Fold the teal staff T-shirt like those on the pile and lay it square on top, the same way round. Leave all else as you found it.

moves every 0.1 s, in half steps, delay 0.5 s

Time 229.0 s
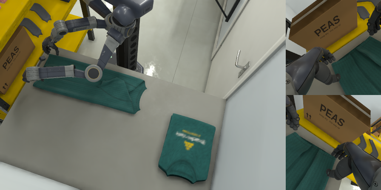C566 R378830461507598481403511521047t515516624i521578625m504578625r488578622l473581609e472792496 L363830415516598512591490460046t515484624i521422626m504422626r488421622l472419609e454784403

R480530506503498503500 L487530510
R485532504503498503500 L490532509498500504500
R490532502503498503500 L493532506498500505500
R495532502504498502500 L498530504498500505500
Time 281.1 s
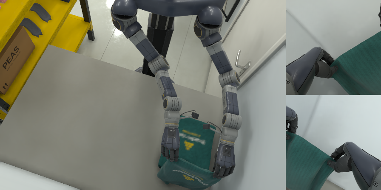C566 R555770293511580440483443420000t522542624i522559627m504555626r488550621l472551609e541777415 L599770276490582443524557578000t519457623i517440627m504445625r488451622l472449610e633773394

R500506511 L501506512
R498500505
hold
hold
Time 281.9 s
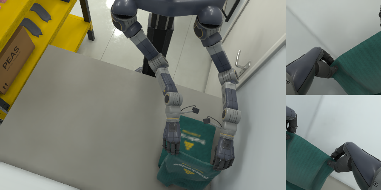C566 R557775299510580441483443420000t522542624i522559627m504555626r488550621l472551609e541783421 L601775283490582443524557578000t519457623i517440627m504445625r488451622l472449610e636779400

hold
R498498504
hold
hold
hold
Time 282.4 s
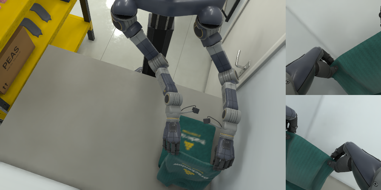C566 R557775299510580441483443420000t522542624i522559627m504555626r488550621l472551609e541783421 L602775283490582443524557578000t519457623i517440627m504445625r488451622l472449610e636779400

hold
R501506513 L502506514
R505516524 L506516525
R508522532 L509522530497500501500
R509524535497500501500 L510524533
R510528537 L510528537
R512530538e498522534 L511530540e507526538
R513534541 L512534542
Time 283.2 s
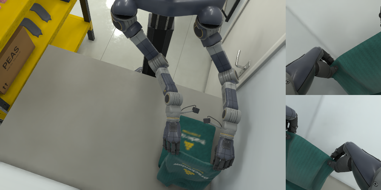C566 R558776301510580441483443420000t522542624i522559627m504555626r488550621l472551609e541785423 L602776285490582443524557578000t519457623i517440627m504445625r488451622l472449610e636782402

R513538545 L514536543
R512540547497500501500 L515540546497500501500
R514542548 L514542548
R516544549 L514544548
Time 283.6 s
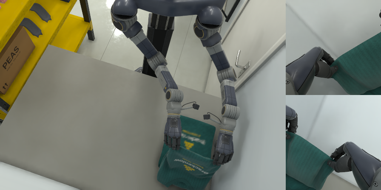C566 R560782308510579440483442421000t522542624i522559627m504555626r488550621l472551609e540791430 L605782292490581442524558578000t519457623i517440627m504444625r488451622l472449610e638789411

R516546549498500499500 L515544550498500499500
R515548550497500501500 L517546551497500501500
R515546550 L516548549
R516546549497500501500 L516548549e482524555
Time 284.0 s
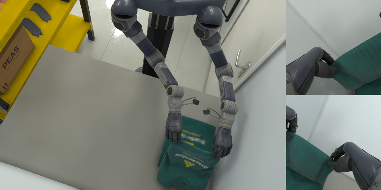C566 R564792319510578439483441421000t522542624i522559627m504555626r488550621l472551609e536798439 L608792303489580441523560577000t519457623i517440627m504444625r488451622l472449610e636797422

R516548549 L516546549497500501500e479522556
R514548548 L516546549e469520554
R515544546497500501500 L515546546i502526489
R514544543 L514544543497500501500
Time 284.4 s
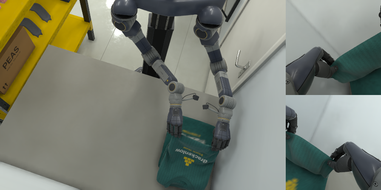C566 R567801328510578438484439422000t522542624i522559627m504555626r488550621l472551609e530804448 L612801312489579440523561576000t519457623i517440627m504444625r488451622l472449610e632804436

R513542541497500501500 L512542542m501511495
R511538540497500501500 L511538540498500499500
R512536538497500501500 L510534537497500501500e439514519
R511532535496500500500 L511532535497502501500e432512509
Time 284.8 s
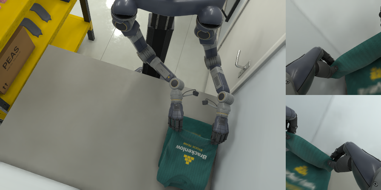C566 R571813339509576436484438423000t522542624i522559627m504556626r488550621l472551609e523808454 L616813323489578439523562575000t519457623i519440627m504444625r488450622l472449610e625809448

R509526535496500500500 L510528533497502501500e431510502
R508522532496500500500 L507522529496500500500
R508518527496500500500 L506518527496500500500
R504510515 L505510518
